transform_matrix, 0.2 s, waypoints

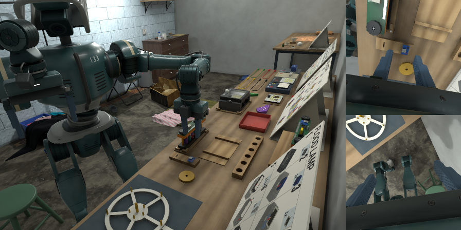R 379 -161 1083, 0 0 -100, 0 -100 0, 110. L 430 252 918, 0 0 -100, 94 34 0, 39. Base. Camera 969 -195 1328, -74 51 -44, 59 80 -6
right matrix: 1.000 0.001 0.000 0.379 0.001 -1.000 0.001 -0.161 0.000 -0.001 -1.000 1.083; gripper: 0.110
left matrix: -0.337 0.941 -0.004 0.430 0.941 0.337 0.001 0.252 0.002 -0.003 -1.000 0.918; gripper: 0.039
base: 0.000 0.000 0.000

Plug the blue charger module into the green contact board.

right matrix: 1.000 0.001 0.000 0.379 0.001 -1.000 0.001 -0.161 0.000 -0.001 -1.000 1.082
left matrix: -0.337 0.941 0.002 0.448 0.941 0.337 -0.001 0.233 -0.002 0.002 -1.000 0.881
